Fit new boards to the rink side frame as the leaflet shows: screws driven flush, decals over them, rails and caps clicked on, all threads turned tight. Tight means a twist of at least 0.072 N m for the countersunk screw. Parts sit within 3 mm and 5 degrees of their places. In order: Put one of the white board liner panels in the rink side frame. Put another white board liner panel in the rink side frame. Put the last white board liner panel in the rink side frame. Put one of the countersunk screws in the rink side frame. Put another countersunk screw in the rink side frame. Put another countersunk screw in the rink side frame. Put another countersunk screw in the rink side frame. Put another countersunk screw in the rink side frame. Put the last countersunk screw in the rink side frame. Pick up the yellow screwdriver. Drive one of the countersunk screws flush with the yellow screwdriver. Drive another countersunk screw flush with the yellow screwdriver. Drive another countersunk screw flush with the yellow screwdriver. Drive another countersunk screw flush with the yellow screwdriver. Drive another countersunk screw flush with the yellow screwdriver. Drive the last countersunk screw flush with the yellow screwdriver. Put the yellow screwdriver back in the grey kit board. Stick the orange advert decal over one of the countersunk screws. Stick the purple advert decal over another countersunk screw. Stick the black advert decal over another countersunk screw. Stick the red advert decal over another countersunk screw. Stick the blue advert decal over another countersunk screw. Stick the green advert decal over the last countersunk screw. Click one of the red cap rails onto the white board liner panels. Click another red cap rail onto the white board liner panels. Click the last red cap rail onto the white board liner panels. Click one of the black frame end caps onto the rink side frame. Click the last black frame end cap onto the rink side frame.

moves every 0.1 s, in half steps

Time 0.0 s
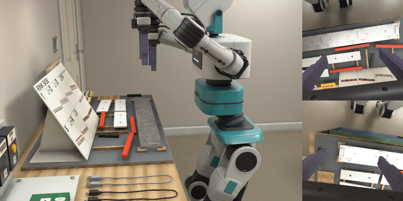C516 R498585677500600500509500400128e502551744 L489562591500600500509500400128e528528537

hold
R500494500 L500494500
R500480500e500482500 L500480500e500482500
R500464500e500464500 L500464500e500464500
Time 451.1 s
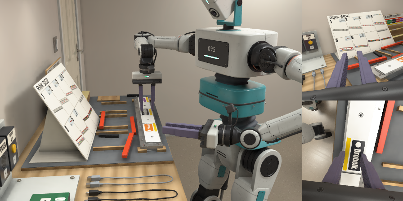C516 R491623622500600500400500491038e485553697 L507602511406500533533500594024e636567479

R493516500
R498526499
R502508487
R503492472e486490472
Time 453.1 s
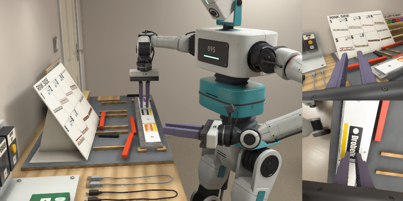C516 R486621629497600499400497491014e490553705 L507602511406500533533500594024e636567479

R414474502499500522500
R394482502498500526500e502490501
R389484503497500528500e503488502
R389482503497502528500
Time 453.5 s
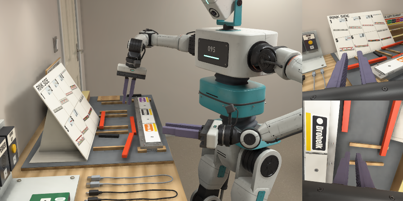C516 R464617630479598498403479491014e491551705 L507602511406500533533500594024e636567479

R389482503498500530500
R389482503498500530500
R389482503498500530500
R389482503496500529500
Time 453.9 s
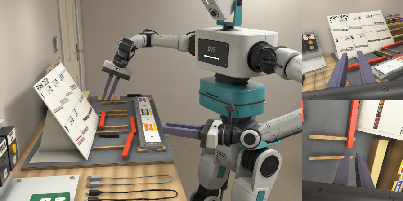C516 R440613631459591496409458492014e491551705 L507602511406500533533500594024e636567479

R389482503496500529500
R389480503498500530500
R390480501499500529500e491500489
R396480500497500528500e489498485
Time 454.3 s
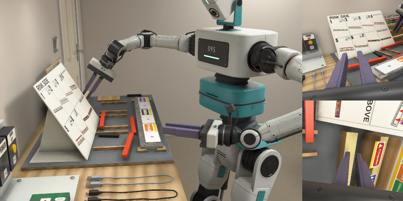C516 R416609631441581495420441493014e489552703 L507602511406500533533500594024e636567479

R403480501497500528500
R427486501497500520500
R453490500498498513500
R477496498
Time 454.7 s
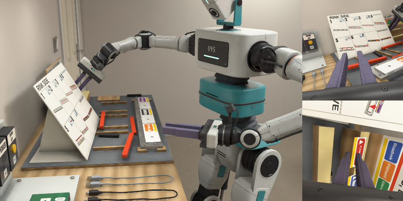C516 R402606632432573494427432493014e487553700 L507602511406500533533500594024e636567479

R494498498499500504500
hold
hold
R490512500
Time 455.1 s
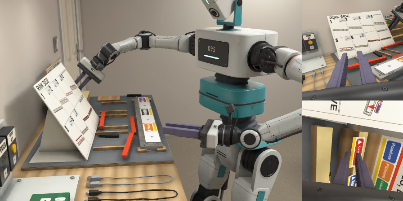C516 R401606632430572494429430494014e487553700 L507602511406500533533500594024e636567479

R481522499
R480524497
R482516497
R488502499
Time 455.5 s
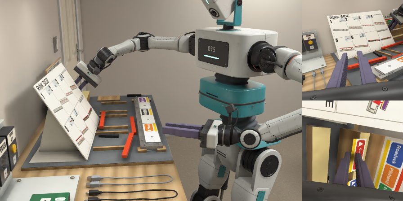C516 R397610631431572494429430494014e486554698 L507602511406500533533500594024e636567479

R491488499
R487484498
R481490499
R486506499500500500500
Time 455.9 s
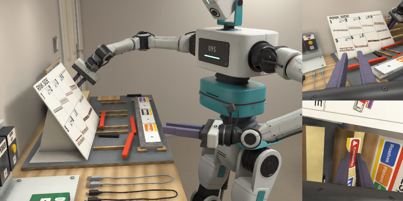C516 R395608631431572494429430494014e485554697 L507602511406500533533500594024e636567479

R494520501501500498486
R503510500500500500500
R503500500
hold
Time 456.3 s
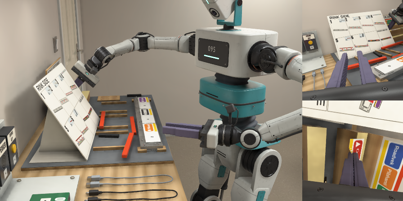C516 R395610631431572494428431493000e485554696 L507602511406500533533500594024e636567479

hold
hold
R497488500
R497480500
R496472499
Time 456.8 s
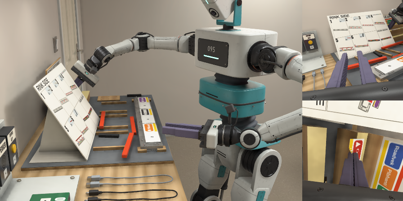C516 R395610631432573494427432493000e485554696 L506602511406500533533500594024e636567479

R496464499
R496460499
R496456499
R494452498
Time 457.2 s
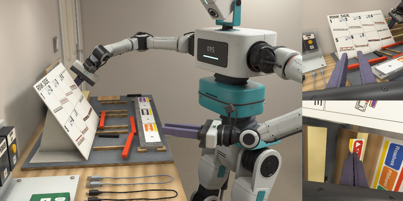C516 R395610631434575494425434493000e484554696 L506602511406500533533500594024e636567479

R493448500
R493444500
R493440500
R493436500
